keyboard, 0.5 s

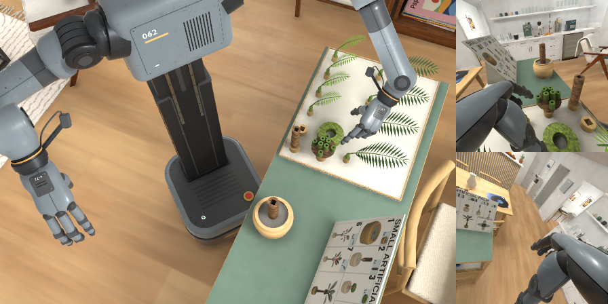R -386 860 308, 0 100 0, 43 0 -90, 96, tips 17 -13 122, 29 106 123, 6 107 125, -18 107 121. L 284 1289 707, -47 88 13, 29 1 96, 70, tips 17 13 122, 29 -104 124, 6 -44 75, -13 -40 67. Base. Camera 1417, -7 89 44, 100 8 0

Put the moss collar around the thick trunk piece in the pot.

L> a8 f35 w24 i2 q8 j1
